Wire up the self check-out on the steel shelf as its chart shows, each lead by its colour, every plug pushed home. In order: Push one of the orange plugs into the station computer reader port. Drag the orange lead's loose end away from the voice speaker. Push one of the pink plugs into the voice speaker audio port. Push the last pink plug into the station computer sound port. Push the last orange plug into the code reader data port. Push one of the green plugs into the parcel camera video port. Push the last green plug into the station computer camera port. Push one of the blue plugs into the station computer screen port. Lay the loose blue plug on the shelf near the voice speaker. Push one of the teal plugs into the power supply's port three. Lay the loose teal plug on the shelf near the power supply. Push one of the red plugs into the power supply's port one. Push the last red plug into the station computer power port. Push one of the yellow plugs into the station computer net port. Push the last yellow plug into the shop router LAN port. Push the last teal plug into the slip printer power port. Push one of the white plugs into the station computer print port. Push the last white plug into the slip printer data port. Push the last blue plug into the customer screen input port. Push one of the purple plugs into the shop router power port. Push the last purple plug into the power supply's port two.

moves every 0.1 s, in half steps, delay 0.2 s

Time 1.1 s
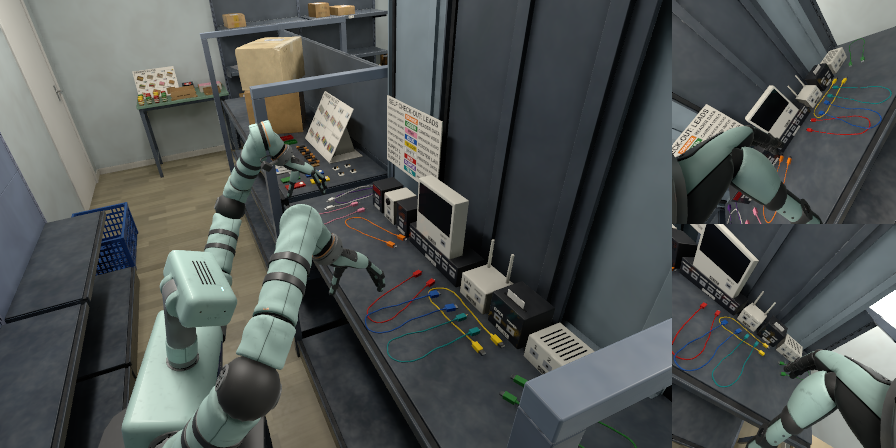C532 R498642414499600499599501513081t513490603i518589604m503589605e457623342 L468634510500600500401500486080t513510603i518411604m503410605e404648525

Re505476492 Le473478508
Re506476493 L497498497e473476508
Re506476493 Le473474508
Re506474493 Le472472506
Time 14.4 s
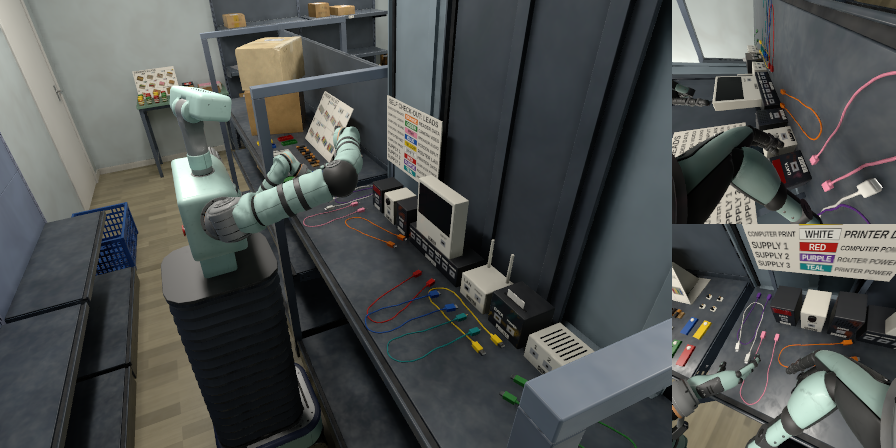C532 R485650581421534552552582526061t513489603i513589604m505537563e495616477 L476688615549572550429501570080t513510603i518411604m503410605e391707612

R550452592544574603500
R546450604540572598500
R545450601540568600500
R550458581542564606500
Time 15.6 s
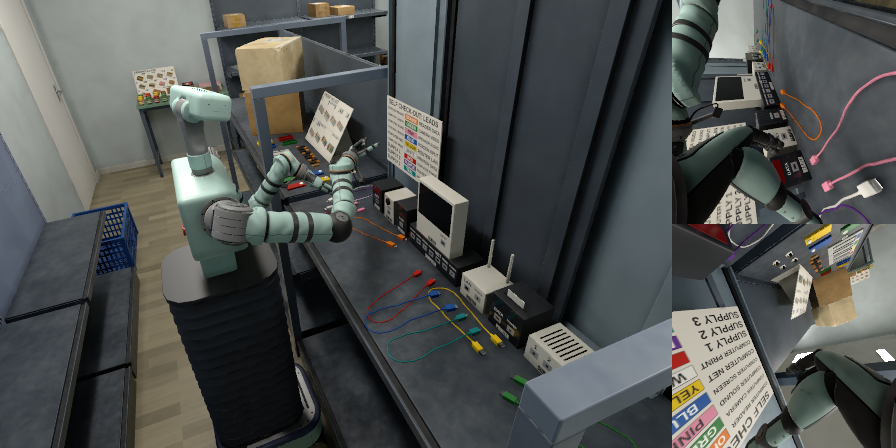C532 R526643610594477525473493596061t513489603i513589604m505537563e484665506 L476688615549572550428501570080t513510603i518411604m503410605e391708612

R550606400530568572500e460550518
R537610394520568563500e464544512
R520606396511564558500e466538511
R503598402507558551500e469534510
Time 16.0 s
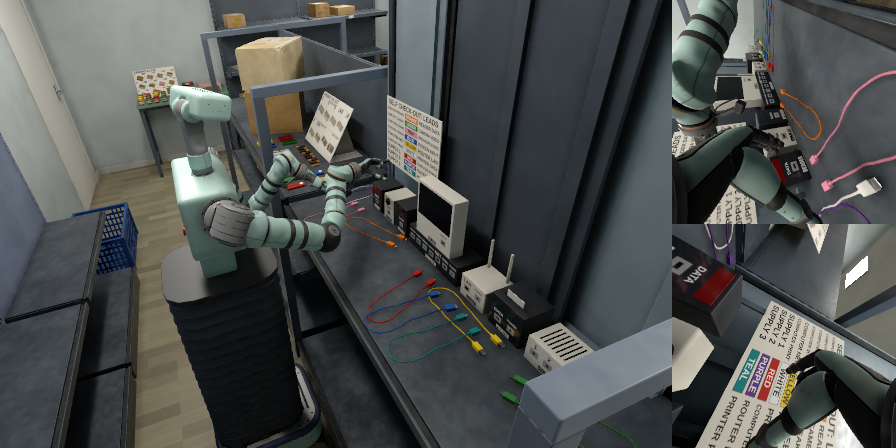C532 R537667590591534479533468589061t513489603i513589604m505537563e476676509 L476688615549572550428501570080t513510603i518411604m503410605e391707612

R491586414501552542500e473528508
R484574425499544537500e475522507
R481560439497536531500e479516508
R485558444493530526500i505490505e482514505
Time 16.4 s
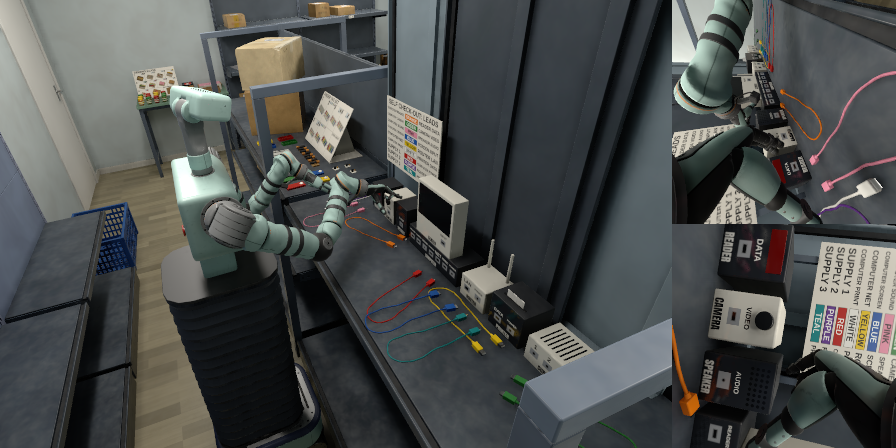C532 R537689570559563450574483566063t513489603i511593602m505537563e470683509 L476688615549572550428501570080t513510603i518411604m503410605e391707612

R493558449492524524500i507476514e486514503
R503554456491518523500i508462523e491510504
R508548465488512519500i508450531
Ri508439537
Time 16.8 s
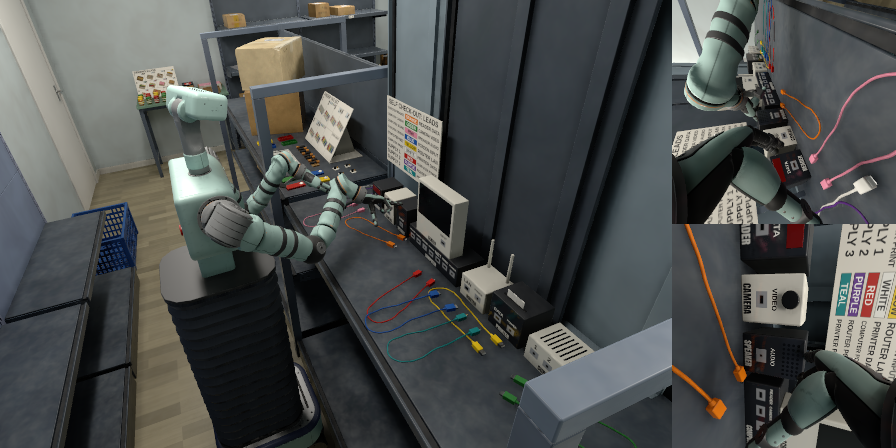C532 R531695563542571443585490551079t513489603i508626572m505537563e468686509 L474687615550571550428501570080t513510603i518411604m503410605e391707612

Ri509434541
Ri509432542
hold
R512532481484504521500t500505501i506447541
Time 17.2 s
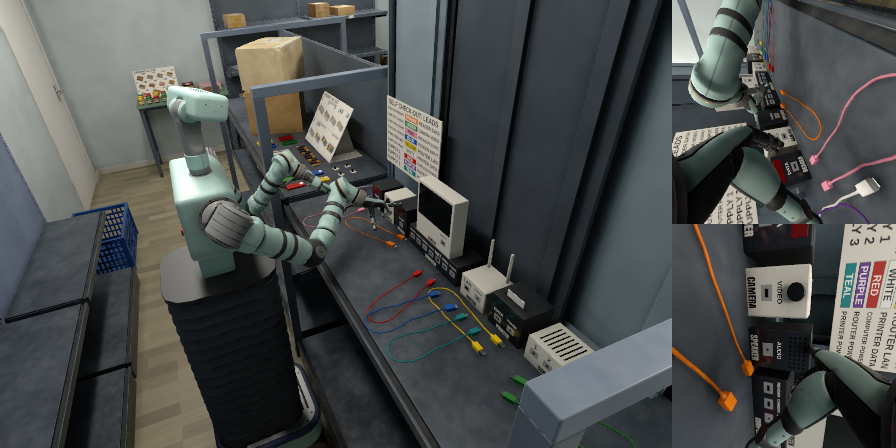C532 R530696562542571443586489550081t513489603i508629566m505537563e467687508 L475687615550571550429501570080t513510603i518411604m503410605e392708612

R513536478484502521500i505453540
R514544475484500521500t500509501i504450539
R515552473483498523500
R515558473482496526500t500505500i505448542
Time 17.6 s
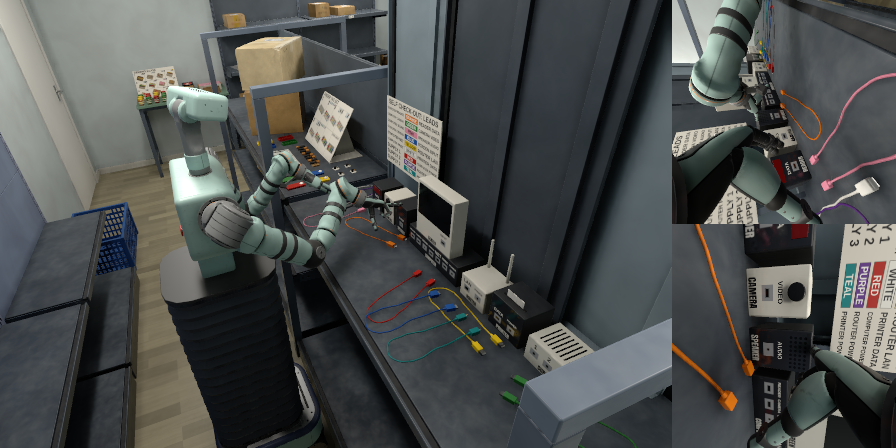C532 R531697561543571445585490552076t513495604i508630563m505537563e468688507 L474687615550571550429501570080t513510603i518411604m503410605e392707612

R515562473480494527500t500505500
R509504501501500502500t500501501i505456549
R507498506t500494500i505445556
R510508498i506440545
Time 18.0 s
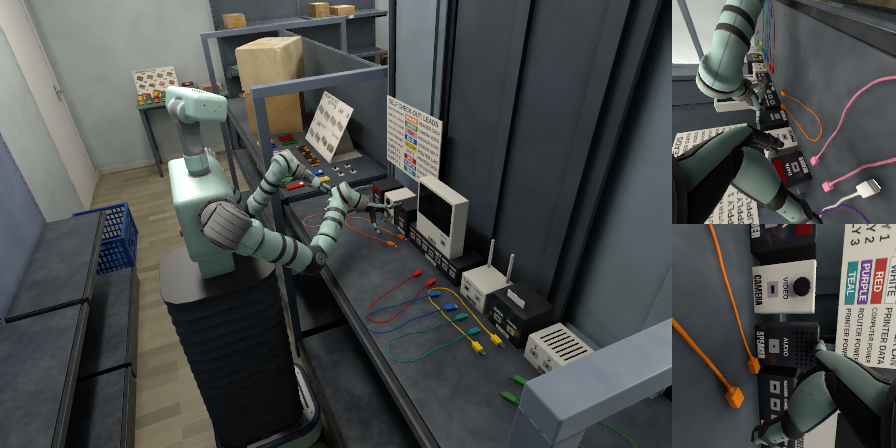C532 R531698560546575452582484554070t513501605i509630563m505537563e467690503 L475687614549571550429501570080t513510603i518411604m503410605e391708612

Ri507439535
Ri508440533
Rt500501500i508446531
R506524483t500507500i506458525
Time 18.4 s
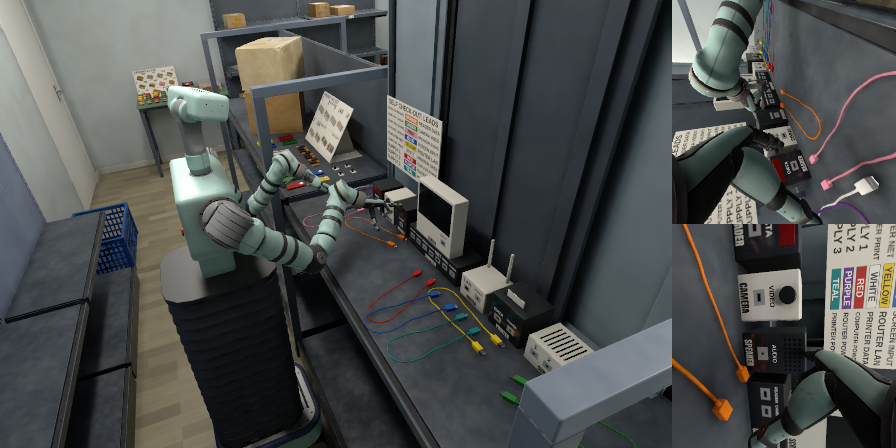C532 R531696561548573452582482555071t513494605i508619581m505537563e468690503 L475687615549571550428501570080t513510603i518411604m503410605e392707612

R499500492t500512500i500488501
R483492494t500511500i498497498
R470490490t500510500i499495499
R471494485t500512500i499491500
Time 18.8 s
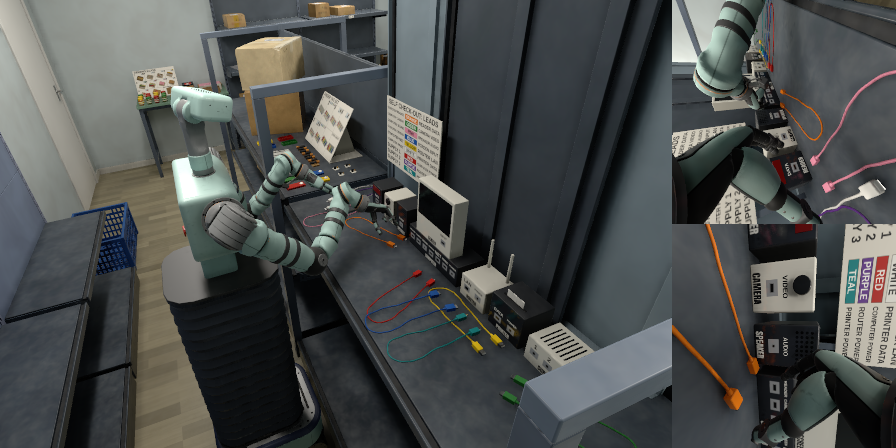C532 R531699558543574448583490554038t513504605i514574606m505537563e466691504 L477688615549572550429500570080t513510603i518411604m503410605e392708612

R481504484t500511500i499489500
R492508486t500509500
R499506492t500502499i500496499m500500499
R501502497t500499500i500497500m500500499
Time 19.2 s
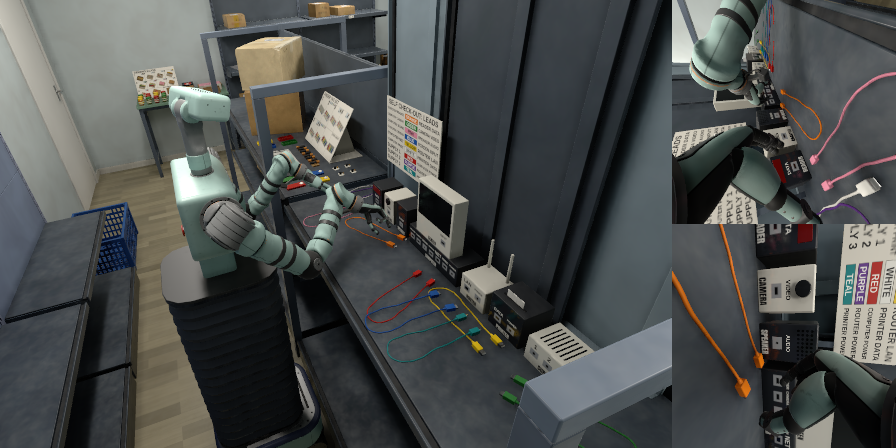C532 R527700556543573447583490554021t513516605i512563606m505537563e463694502 L475687615549571550429501570080t513510603i518411604m503410605e391708612

Rt500499500i500497500m499500500
Rt500507499i501491499m500500499
Rt500503500i500499500m500500501
hold
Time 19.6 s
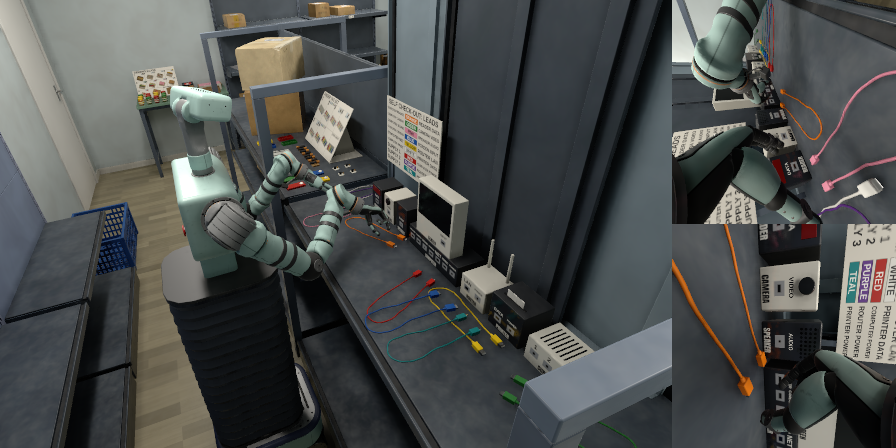C532 R527700556543573447584490554018t513517605i513559606m505537562e463694502 L476688615549572550429501570080t513510603i518411604m503410605e391708612

Rm500500501
Ri500502500
hold
R499496496
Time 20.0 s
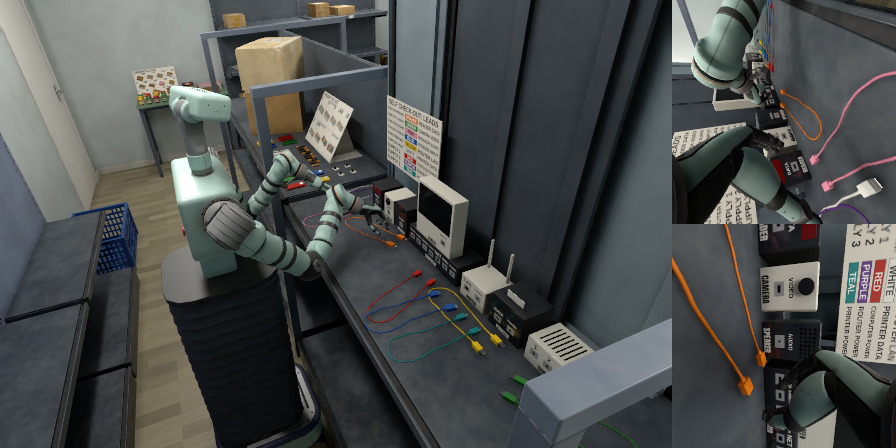C532 R527700556543573447584490554017t513519605i513560606m505537563e463694502 L476688615549572550428501570080t513510603i518411604m503410605e391708612

R498494494
hold
hold
R505508496499494503500
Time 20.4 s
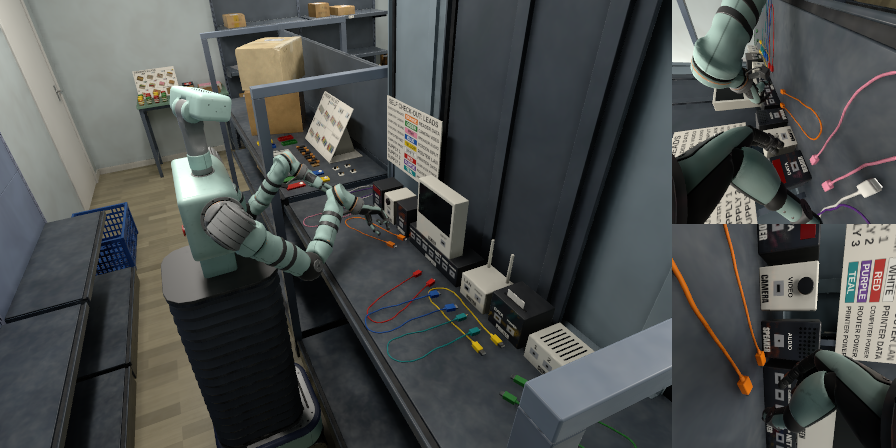C532 R527700555543573447584490554017t513519605i513560606m505537563e463694501 L476688615549572550429501570080t513510603i518411604m503410605e391708612

R516522496497488508500
R524536495494484513500e525490476
R528544496495480515500
R522544496496484512500
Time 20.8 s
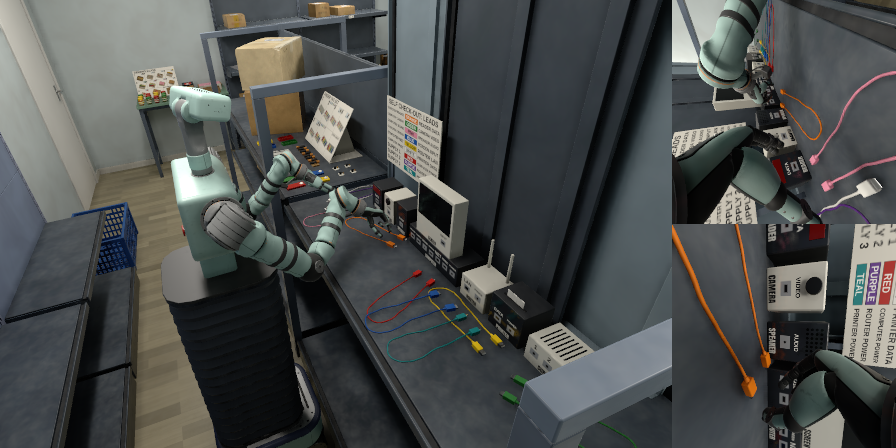C532 R530705555543574448580497561017t513519605i513560606m505537563e466693498 L476688615549572550429501570080t513510603i518411604m503410605e391708612

R511538496498490507500
R503528497
R499516498
R499506498
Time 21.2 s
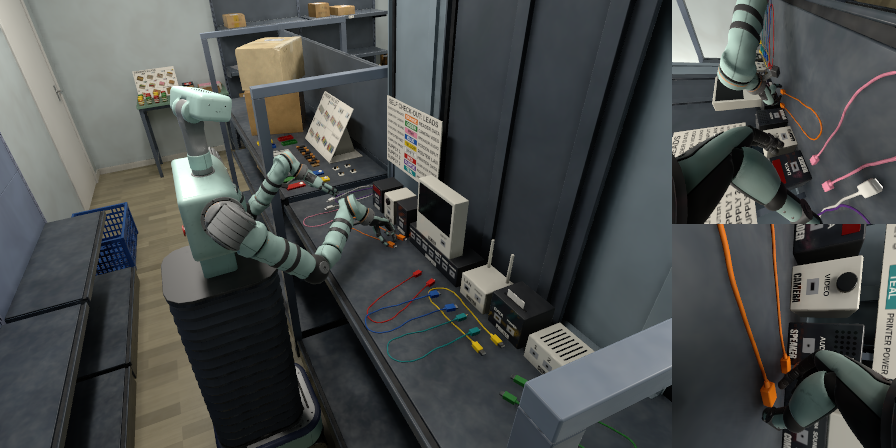C532 R534714555543575450574503567017t513519605i513560606m505537563e469692495 L476688615549572550429501570080t513510603i518411604m503410605e391708612

hold
hold
Rt500503500i500497500
Rt500506500i500495500
Ri500494500
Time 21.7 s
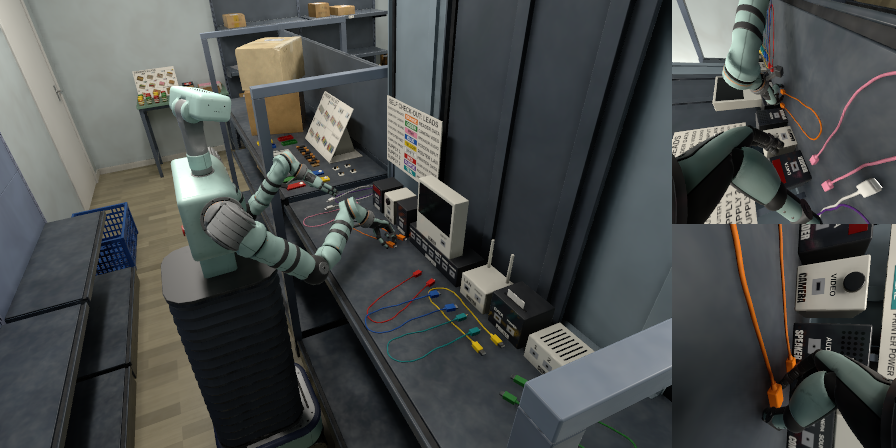C532 R534715555543576450574502567015t513520605i513559606m505537563e469693495 L476688615549572550428501570080t513510603i518411604m503410605e391708612

Rt500505500i500494500
Rt500504500i501493500
Rt500504500i501493500
Rt500504500i501492500
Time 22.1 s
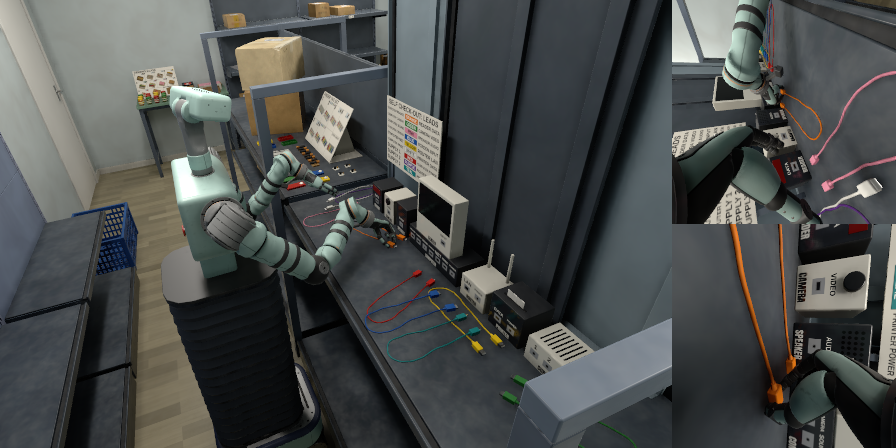C532 R534715555543576450574502567008t513525605i512555606m505537563e469693495 L476688615549572550429501570080t513510603i518411604m503410605e391708612

Ri501495499
Rt500506498i501491497m500500499
Rt501512496i503486495m500500497
Rt501517494i503482493
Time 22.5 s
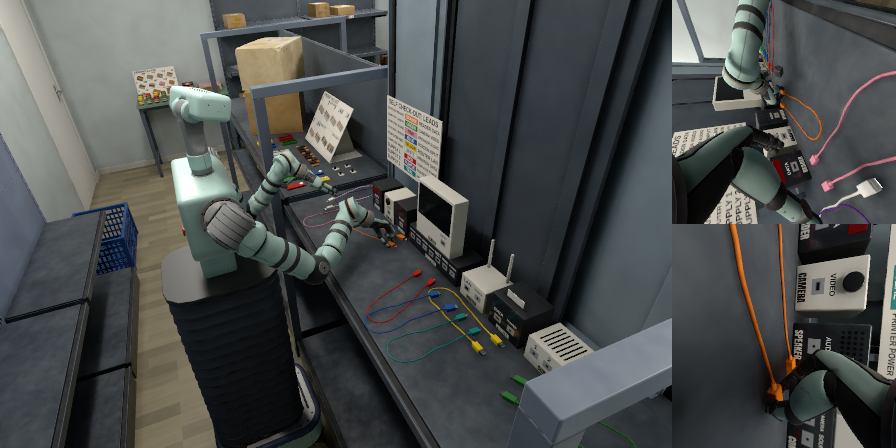C532 R534715555543576450574502567005t513527605i513552606m505537562e469693495 L476688615549572550429501570080t513510603i518411604m503410605e391708612

Rm500500497
Rt501517494i503482493m500500497
Rt502515495i503483494
Rt502517494i503482493m500500497
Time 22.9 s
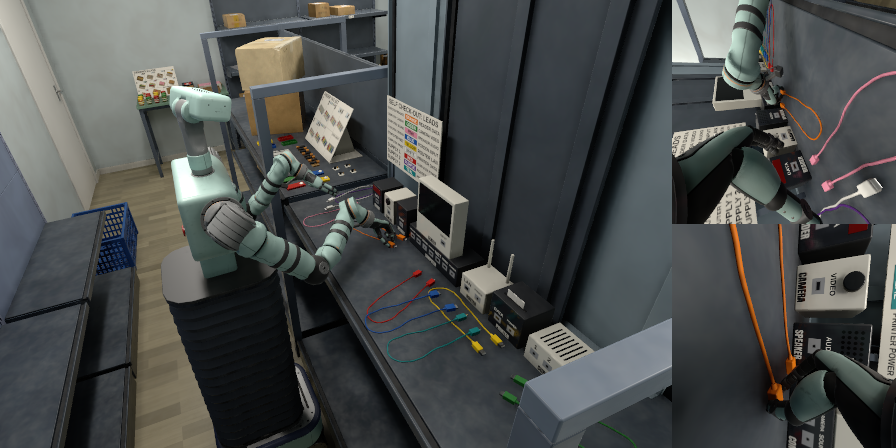C532 R534715555543576450574502567003t513528604i513551606m505537558e469693495 L476688615549572550428501570080t513510603i518411604m503410605e391708612

hold
Rm500500497
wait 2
R497492497m500500498
R497482497502496499500
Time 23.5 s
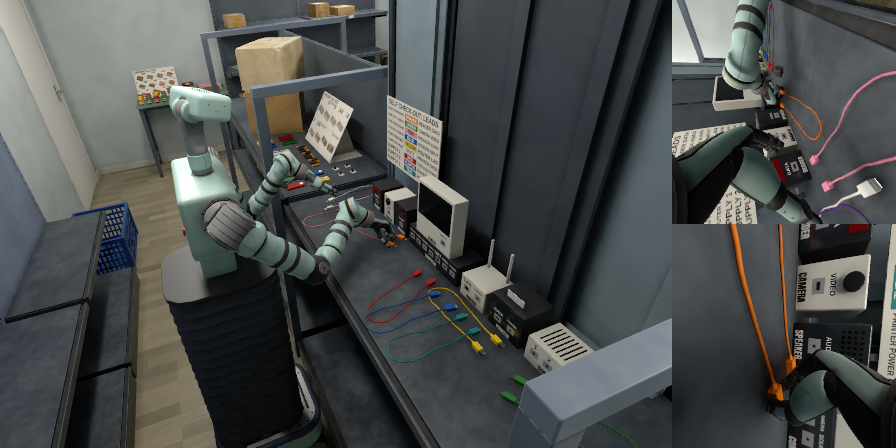C532 R534715555543576450574502567003t513528604i513551606m505537555e469693495 L476688615549572550429501570080t513510603i518411604m503410605e391708612

R498470494502488499500t501512496i502487495m500501498e516492481
R497462493502482499500t501508498i501491497e523488470
R497460493500474500500i502490497
R496464491501468502500i501491498
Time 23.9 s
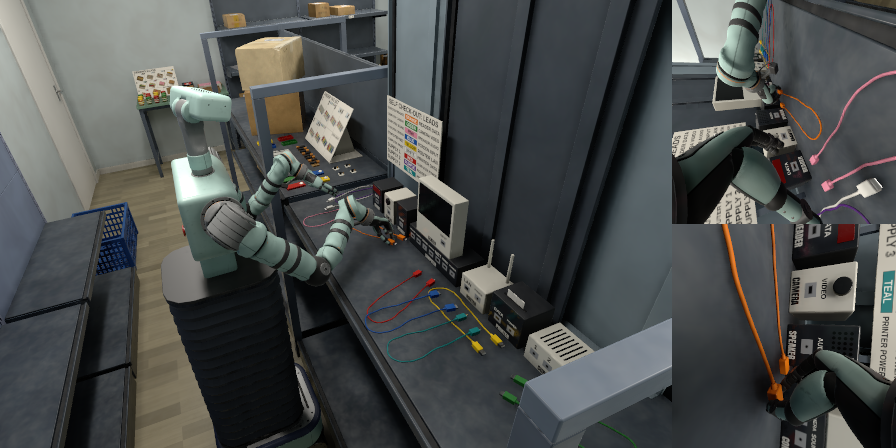C532 R534709554547576455569501573004t513527604i513551606m505538553e471692491 L476688615549572550429501570080t513510603i518411604m503410605e391708612

R498468488501466502500t502510497i502489497
R499472485500464500500t502512496i502487496
R499474487500464500500t501514496i502486495
R499476487500464500500t501515495i503484494
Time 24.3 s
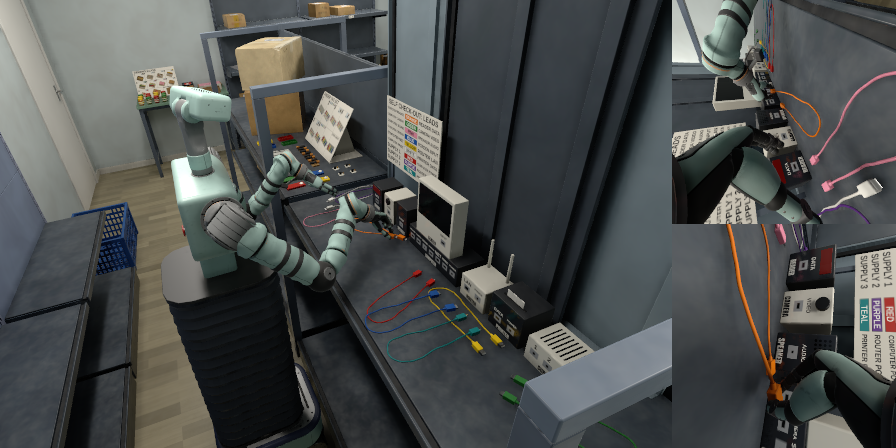C532 R534703553557576468548502588004t514527605i513551606m505538552e475690481 L476688615549572550429501570080t513510603i518411604m503410605e391707612

R499480487502464499500t501516494i503483493
R501486485500464500500t501517494i503482493
R501488487501464502500
R502490489501464502500
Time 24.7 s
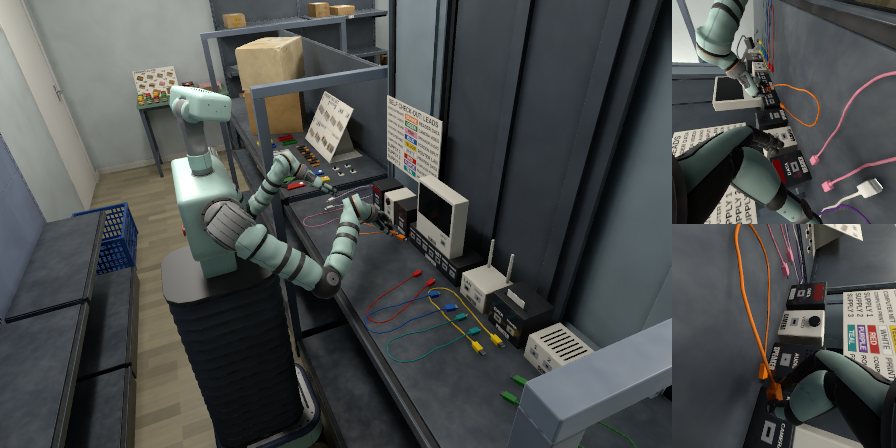C532 R534699550563576484522502598004t513527604i513550606m505538552e478686470 L476688615549572550429501570080t513510603i518411604m503410605e391707612

R505494490500464500500
R507496491500464500500
R510496492501464502500
R511498494501466502500
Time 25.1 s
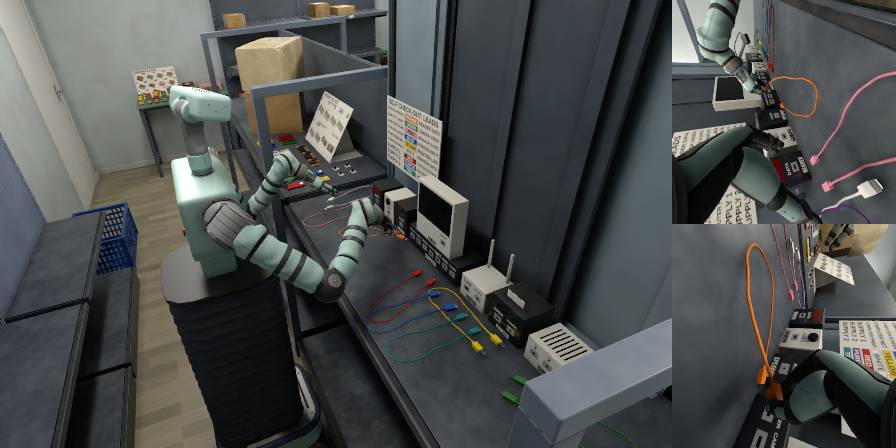C532 R536698549565576502495502600004t513527605i513550606m505538552e481680462 L476688615549572550429501570080t513510603i518411604m503410605e391707612

R511500496500468500500
R512502498500470500500t501514495i503485494
R510502498502478499500t501509497i502490497
R506500500502488499500t500508498i501492498
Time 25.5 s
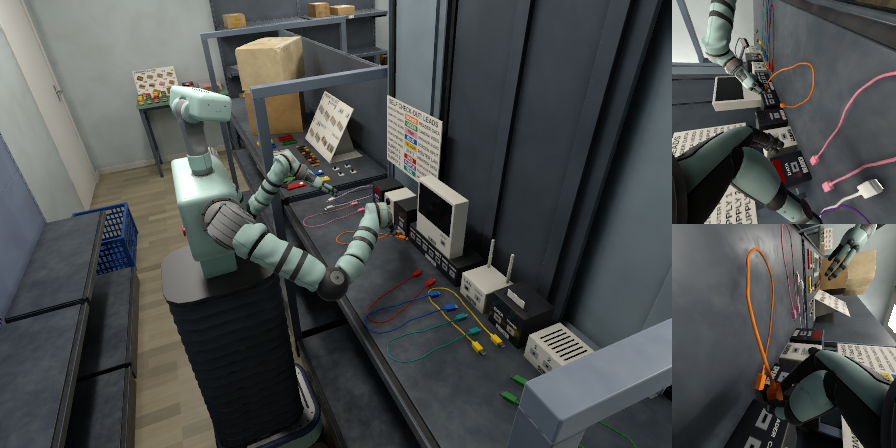C532 R539699549562576519468502595004t513527605i513550606m505538552e484676459 L476688615549572550429501570080t513510603i518411604m503410605e391707612

R502498499
Ri501491497m500500501
hold
hold
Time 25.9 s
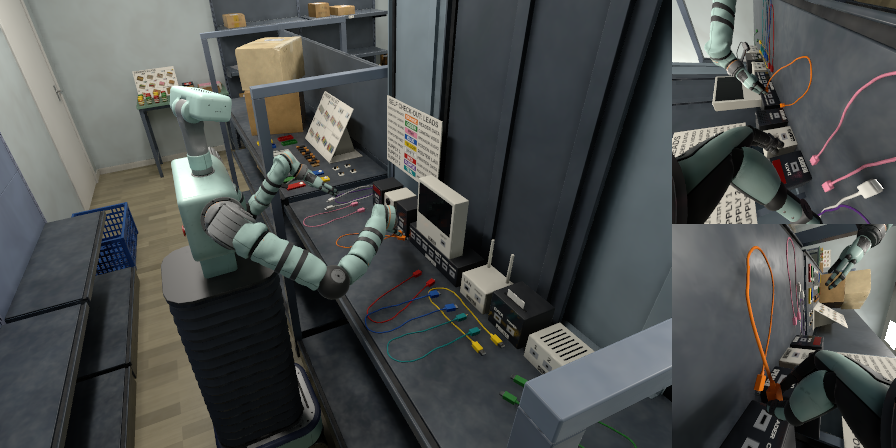C532 R540699549561576522465501594005t513527605i513551606m505538553e484675459 L476688615549572550429501570080t513510603i518411604m503410605e391708612

hold
hold
R496498501
hold
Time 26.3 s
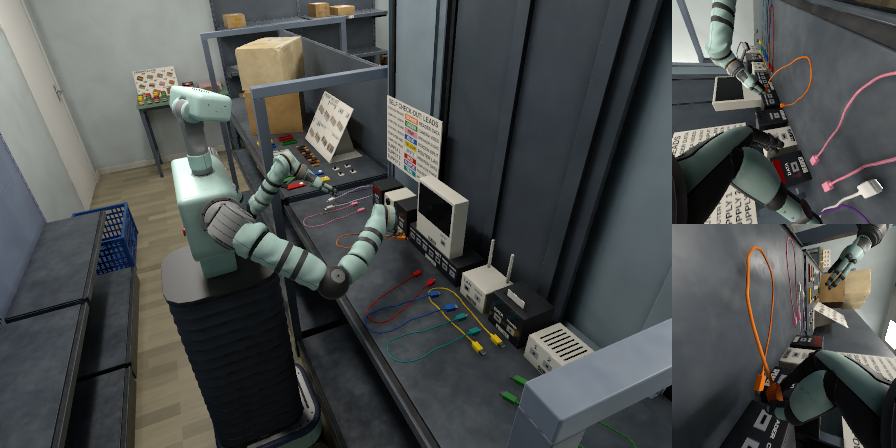C532 R540699549561576522465501594005t513527605i513551606m505538553e484675459 L476688615549572550429501570080t513510603i518411604m503410605e391707612

hold
hold
R505508502500498504500
R515520505498498507500
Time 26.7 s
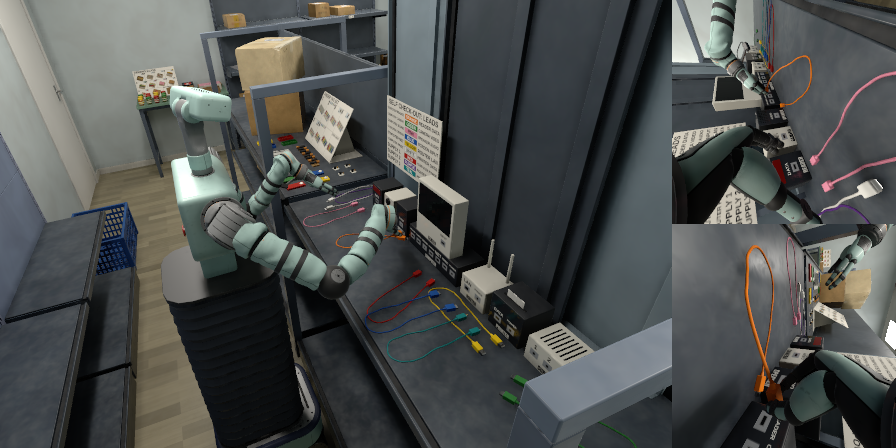C532 R540699549561576522465501594005t513527605i513551606m505538553e484675459 L476688615549572550429501570080t513510603i518411604m503410605e391707612

R523526509499498509500
R525526510499498509500
R523514509t501510497
R515502507t501512496i502489496
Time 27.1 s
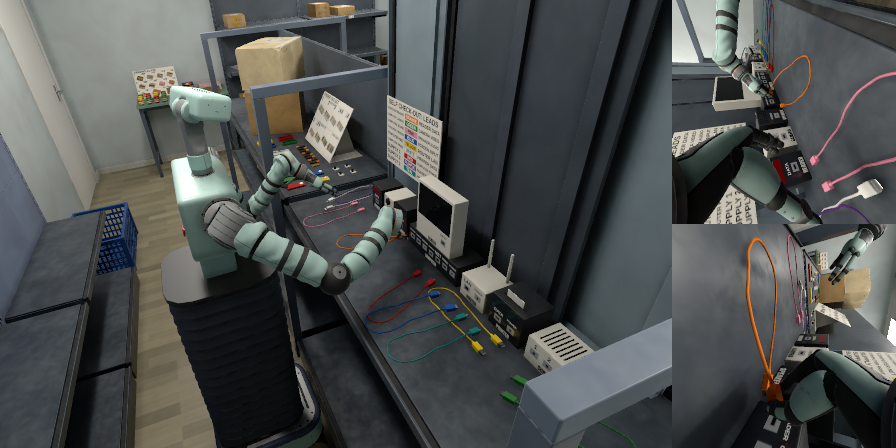C532 R544705551556580522464499593005t513527605i513551606m505538553e485675465 L476688615549572550428501570080t513510603i518411604m503410605e391707612

Rt501510497i501491497
Rt501509497
hold
hold
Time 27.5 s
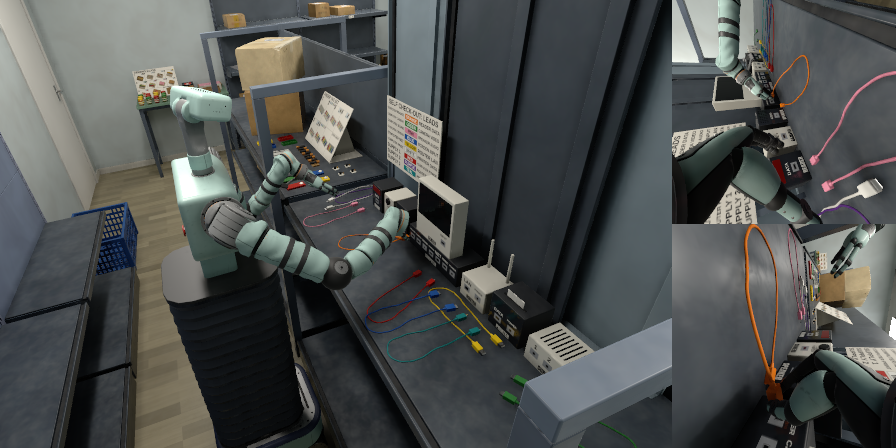C532 R546706552556580522463500593004t513527605i513551606m505538553e486675467 L476688615549572550429501570080t513510603i518411604m503410605e391708612

R503498501
R505498502
R508496503
R510496505
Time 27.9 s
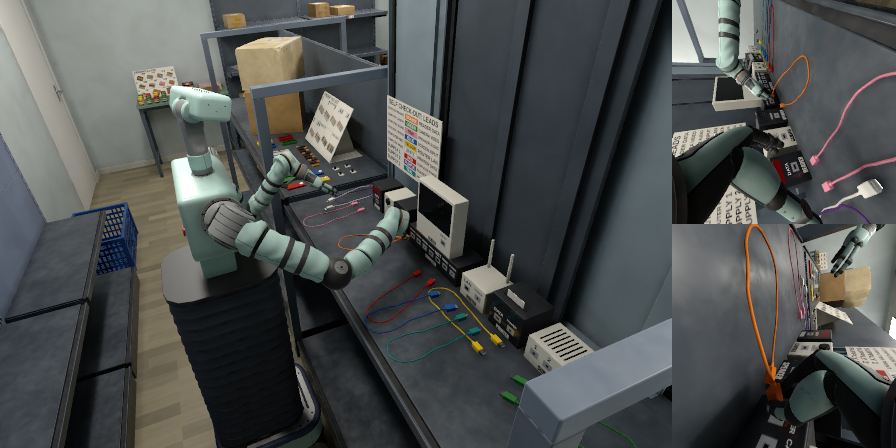C532 R547706552556580522464500593005t513527604i513551606m505538553e486674468 L476688615549572550428501570080t513510603i518411604m503410605e391708612

R510496505
R508496503
hold
Rt499511497i502488496
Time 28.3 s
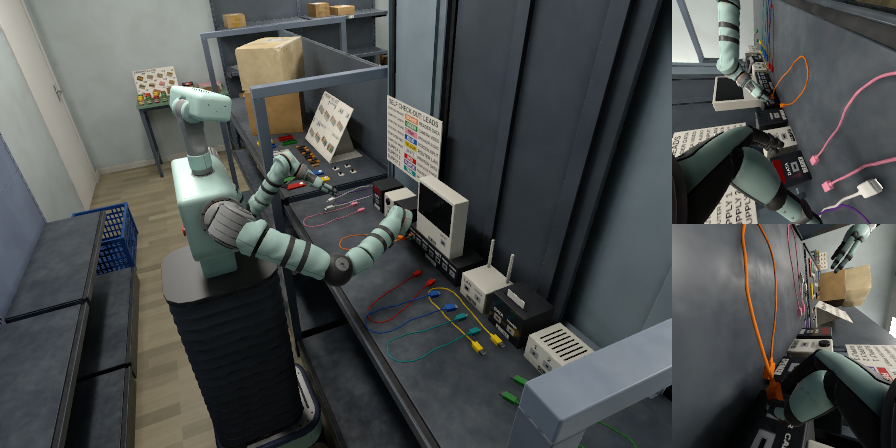C532 R549706553556580522463500593004t515527604i513551606m505538553e487674470 L476688615549571550428501570080t513510603i518411604m503410605e391708612

Rt499512497i502487496
Rt499514496i503485495m500500499
Rt499518494i503481493
R506498500t500526488i505473487
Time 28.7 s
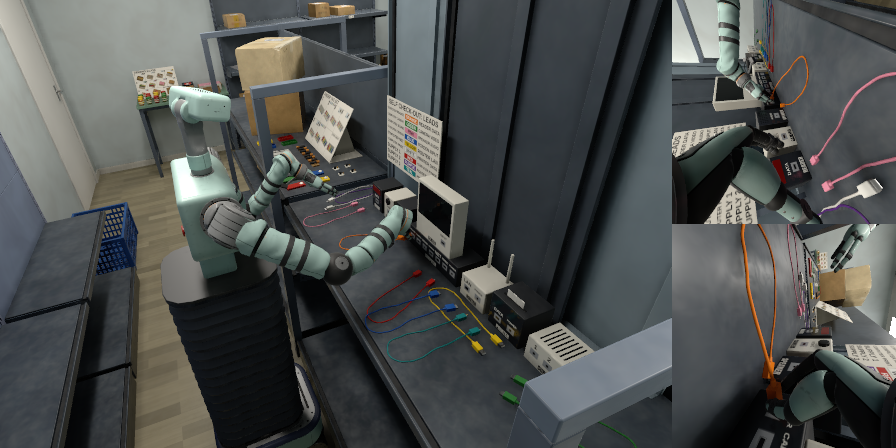C532 R550706553556580522463500593004t515528604i513551606m505538553e487673470 L476688615549572550429501570080t513510603i518411604m503410605e391707612

R513498501500498500500
R518496502t500526488i506472486
R520498501500498500500
hold
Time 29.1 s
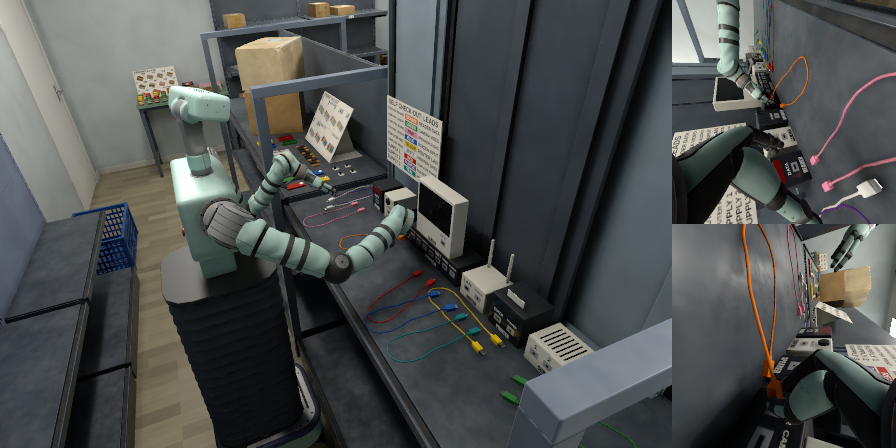C532 R551706553555580523462500593002t517530604i513551606m505538552e487673472 L475687615549571550428501570080t513510603i518411604m503410605e391707612

hold
hold
hold
R508498499t498513496i502485495
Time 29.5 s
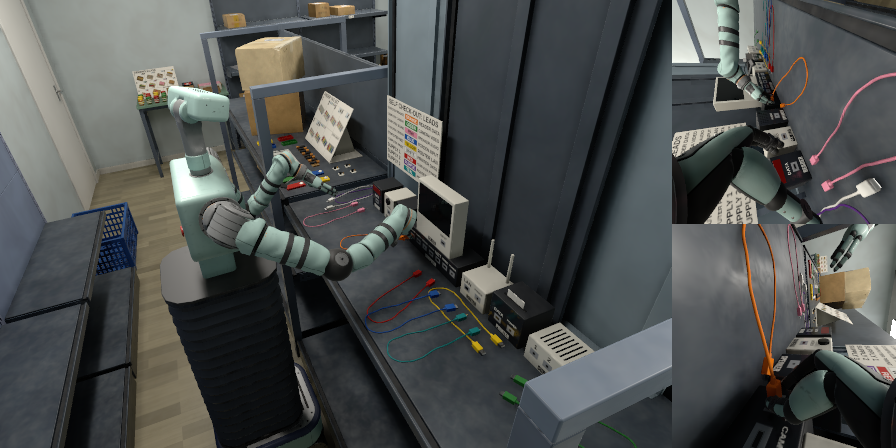C532 R551706553555580523461500592002t517530604i513551606m505538552e488672473 L475687615549571550429501570080t513510603i518411604m503410605e391707612

R506498498t500499500i500499500
R503498497i500501500
Rt500498500i500501500
Ri500501500
Rt500497500i500502500
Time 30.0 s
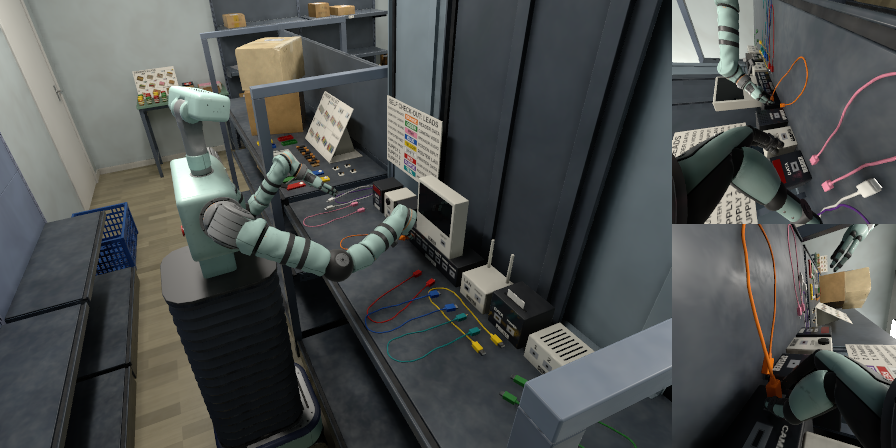C532 R552706553555580523462500592005t517528604i513554606m505538552e488672473 L476688615549572550429501570080t513510603i518411604m503410605e391707612

Rt498493500i499506499m500499504
R497496499t497494500i500506498
R493494498m500499507
R488490496t498498500i500502499
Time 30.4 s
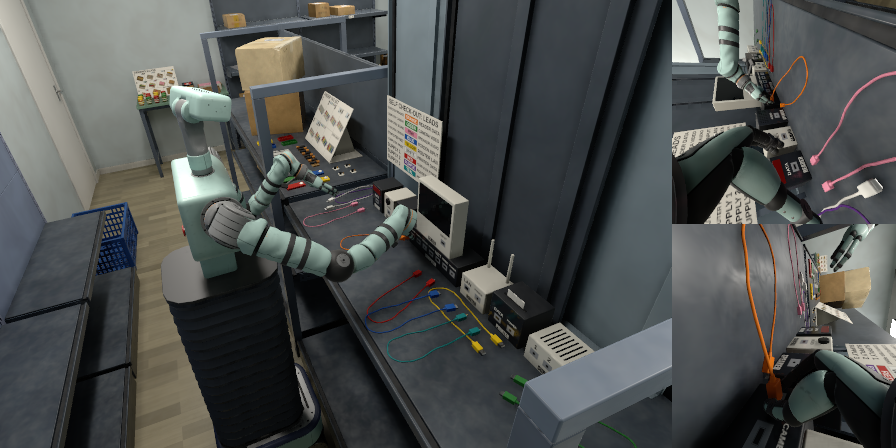C532 R552706553555580523462500592011t516524604i513556606m505537554e487672472 L476688615549572550429501570080t513510603i518411604m503410605e391707612

R482484492t498499500i500499500m500500505
R475478490i500498501
R463466488501502497500
R457458489500504496500m500500501
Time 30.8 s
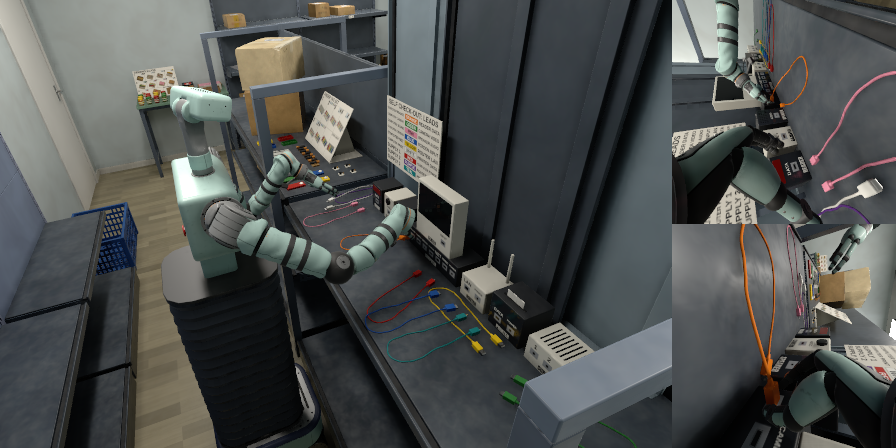C532 R549703552555580523462500592014t513521604i513559605m505537561e487673468 L476688615549572550429501570080t513510603i518411604m503410605e391708612

R462462491
R474472493501502497500m500500501
R486482497
R496492500500500500500
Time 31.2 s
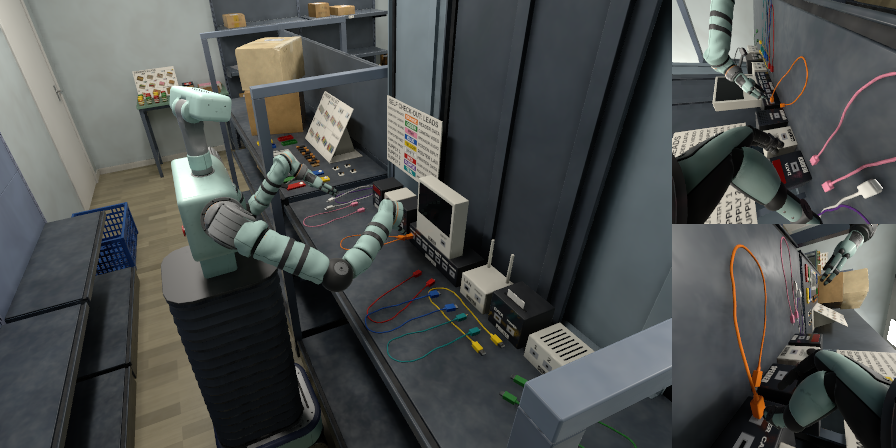C532 R541696550558578522464501593014t513521604i513558606m506536562e486672461 L476688615549572550429501570080t513510603i518411604m503410605e391707612

hold
hold
B500499500
B500490499
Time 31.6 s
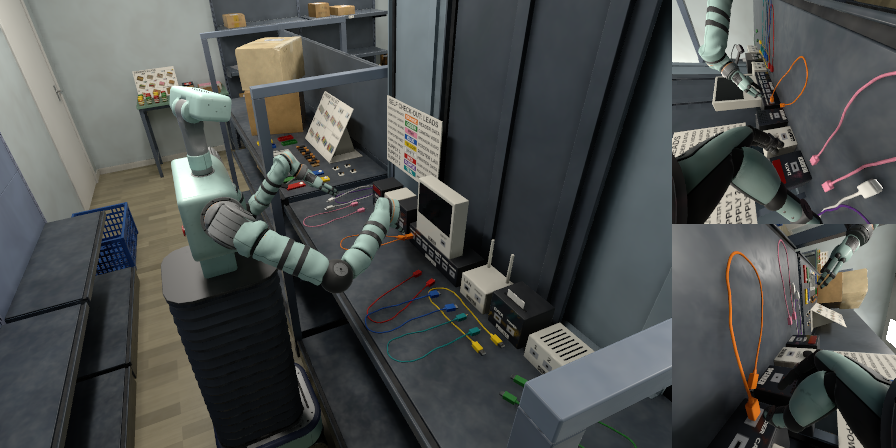C532 R541695549558578522464501593014t513521604i513558606m506536562e486671460 L476688615549572550429501570080t513510603i518411604m503410605e391707612

B501476497
B502462496
B502453496
B502451496
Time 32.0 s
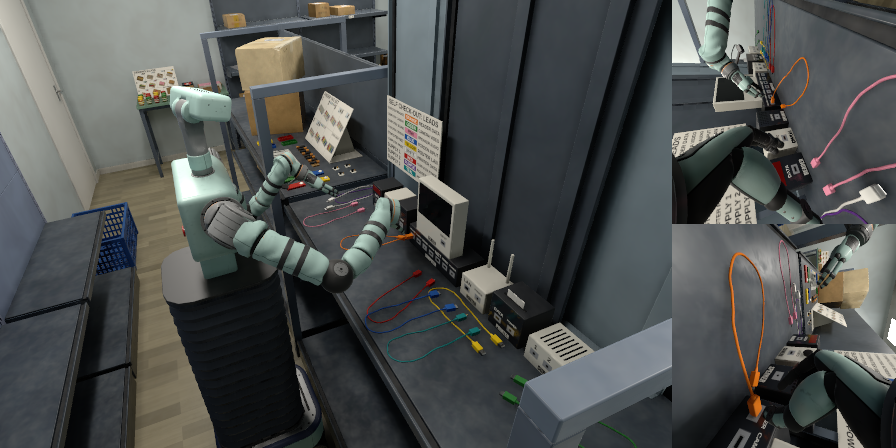C532 R544695542559578521465501594014t513521604i513558606m506536562e490671451 L479688608550572549429501570080t513510603i518411604m503410605e396707603

B501458496
B501471497
B501487499
hold
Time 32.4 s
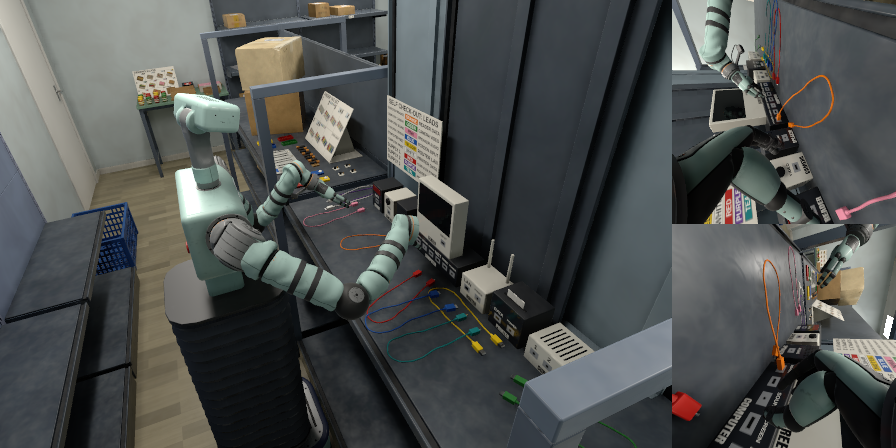C532 R554696519558579521466499594014t513521604i513558606m506536562e496671434 L490687585550571550430500571080t513510603i518411604m503410605e404708587

hold
hold
hold
hold
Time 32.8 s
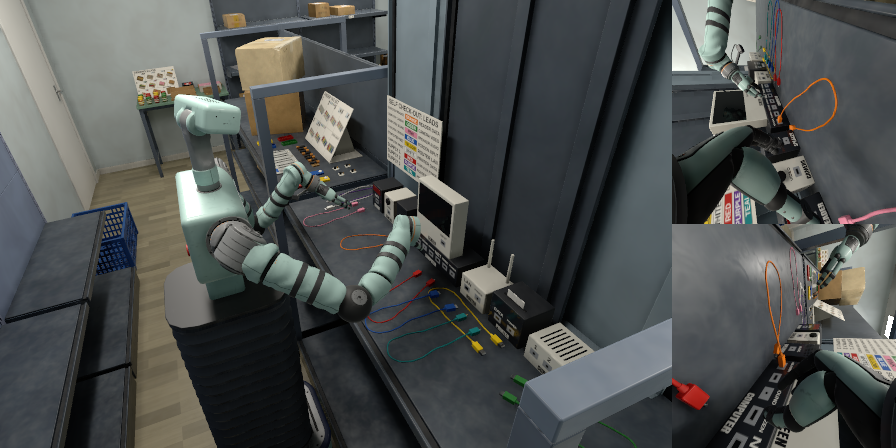C532 R552695523559578520466501594014t513521604i513558606m506536562e497671433 L488688590550572548430501571080t513510603i518411604m503410605e404708586

hold
hold
hold
hold
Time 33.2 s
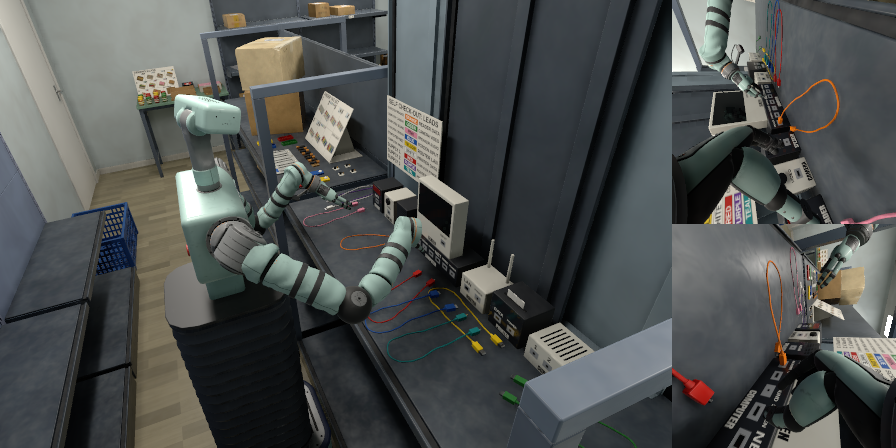C532 R553695520558578521466500594014t513521604i513558606m506536562e496671433 L489687587550571549430500571080t513510603i518411604m503410605e404707586

hold
Li499500500m500506500
Li498500500m500528495
Li496500500m501547477
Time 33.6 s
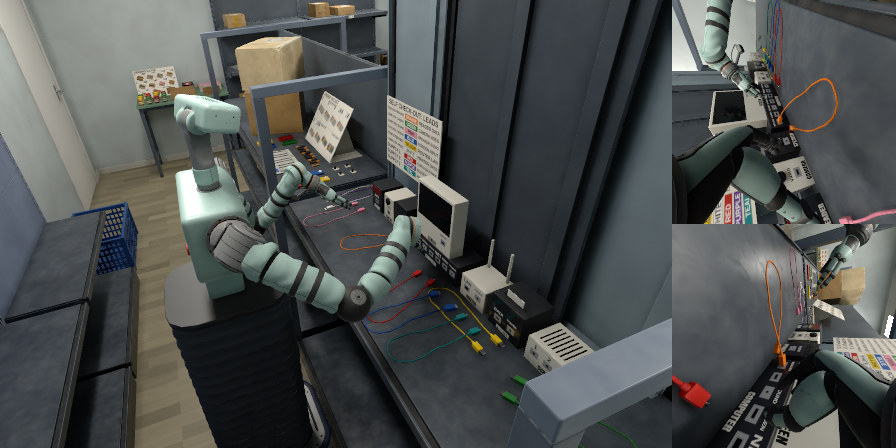C532 R553695522559578521466501594014t513521604i513558606m506536562e496671433 L489688588550572549430501571080t513510603i518411604m503411605e404708586

Li496500500m501544463
Lm503526466
hold
Lm500502493
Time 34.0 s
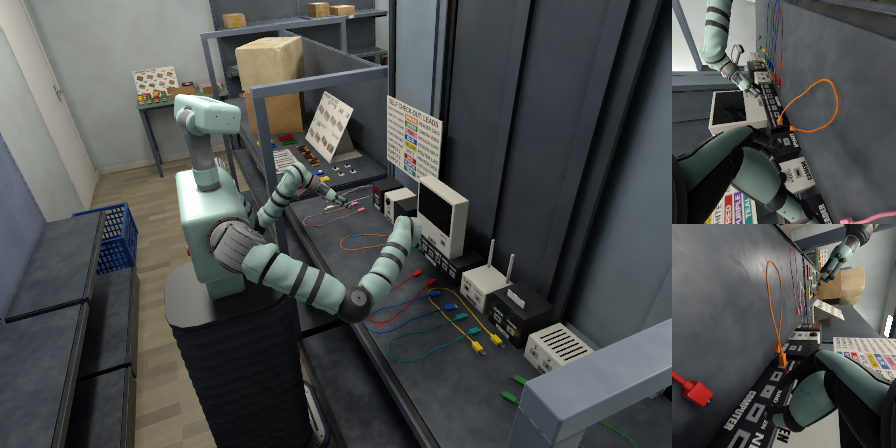C532 R553695521559578521466500594014t513521604i513558606m506536562e496671433 L489688588550572549430501571062t513510603i514411604m505459578e404707586

Lm500501495
R497496497 Lt500498501i500503501
R489494487500502500500 L503496497500506500500t500492501i500508501m500500497
R478488476501504497500 L509498495500512500500t500489501i500512501
